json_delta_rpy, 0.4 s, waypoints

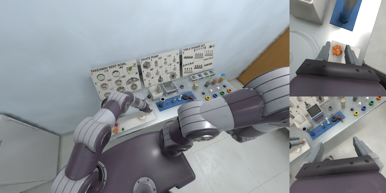R 102 -492 301, 58 -32 -75, -48 -88 1, 94. L 399 -235 56, 6 -53 -85, -99 -11 0, 48. Base. Camera 7 -30 884, 52 -21 -83, -38 -92 0

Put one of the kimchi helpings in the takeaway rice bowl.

{"right": {"position": {"x": 0.0, "y": -0.1, "z": -0.1}}, "left": {"position": {"x": -2.7, "y": -0.5, "z": -27.1}, "rotation": {"roll": 0.0, "pitch": -0.1, "yaw": 0.0}}}
